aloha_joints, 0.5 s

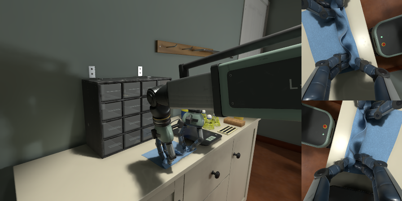R joints 3 78 115 13 -79 -25, 574 -141 826, 0 22 -98, 94 32 7, 12, tips 0 -15 146, 12 13 147, -12 13 147. L joints -13 78 126 13 -75 -10, 572 -7 826, 1 -22 -98, -94 33 -8, 13, tips 0 16 145, 12 -14 146, -12 -14 146. Torso joints 666. Camera 216 402 1153, 72 -66 -20, -67 -74 1
[-0.232, 1.365, 0.126, 0.222, -1.310, -0.169, 0.10, 0.000, 0.016, 0.145, 0.012, -0.014, 0.146, -0.012, -0.014, 0.146, 0.047, 1.362, 0.115, 0.227, -1.378, -0.429, 0.09, 0.000, -0.015, 0.146, 0.012, 0.013, 0.147, -0.012, 0.013, 0.147, 0.666]

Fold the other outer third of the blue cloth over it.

[-0.202, 1.363, 0.124, 0.219, -1.257, -0.211, 0.22, 0.000, 0.023, 0.145, 0.012, -0.022, 0.146, -0.012, -0.021, 0.146, 0.078, 1.363, 0.118, 0.239, -1.326, -0.476, 0.21, 0.000, -0.022, 0.145, 0.012, 0.022, 0.147, -0.012, 0.022, 0.147, 0.666]
